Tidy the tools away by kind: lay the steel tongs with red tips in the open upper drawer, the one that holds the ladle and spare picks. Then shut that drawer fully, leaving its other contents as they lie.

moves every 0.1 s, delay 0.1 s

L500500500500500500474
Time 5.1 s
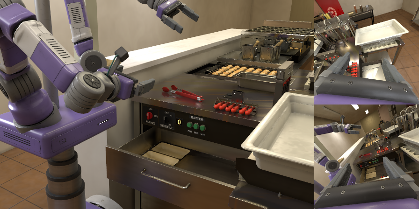C519 R486556466543507590587525457094e407513447 L532528564575550456436538433094e414492586

L500504505501500502500
L500511514502500505500
L501521525504500509500
L501529535506499513500
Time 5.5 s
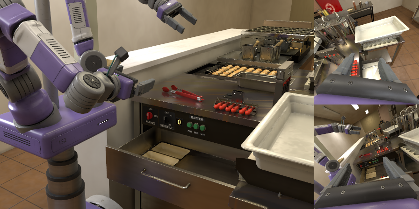C519 R486556466543507590587525457094e407513447 L532531568572554458434536434068e415491585

L501534542507499515500
L500537544507500515500
L500538545507500514500
L500538545506500514500
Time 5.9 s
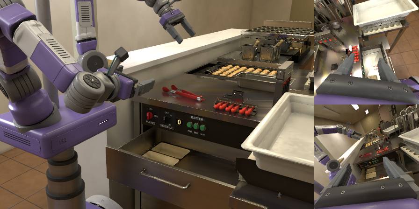C519 R486556466543507590587525457094e407513447 L532546586559572464428528437068e425490587

L500538544504500512500
L500538543503500511500
L501538543503500510500
L501538543502500509500
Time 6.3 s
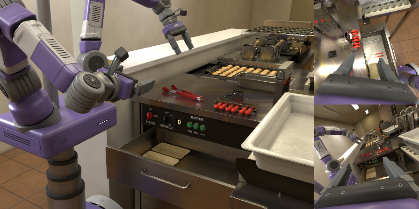C519 R486556466543507590587525457094e407513447 L532562605545583468423518438068e439491593

L501538542501500507500
L501538542500500506500
L501538541500500506500
L501538540499500505500
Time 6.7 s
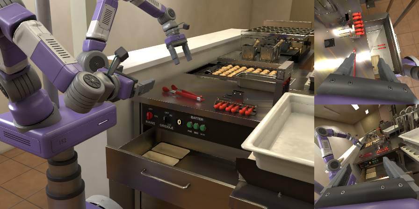C519 R486556466543507590587525457094e407513447 L533578623536588469422510439068e453496602

L502538540498500503500
L502538540497500502500
L502537539496501502500
L502536536496501501500e520534531
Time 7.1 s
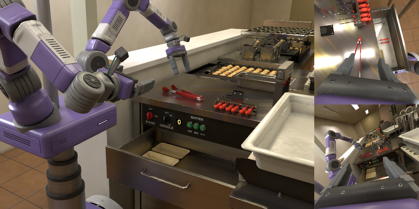C519 R486556466543507590587525457094e407513447 L534595640531588465421504439068e466506613

L502530530497500500500
L501521522498500500500
L501511511498500500500
L500504504
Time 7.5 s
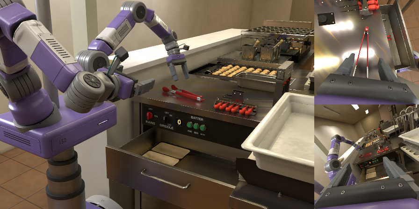C519 R486556466543507590587525457094e407513447 L534606652530587461420500440068e473519624

L500501500
hold
hold
hold
L504507498500499500500
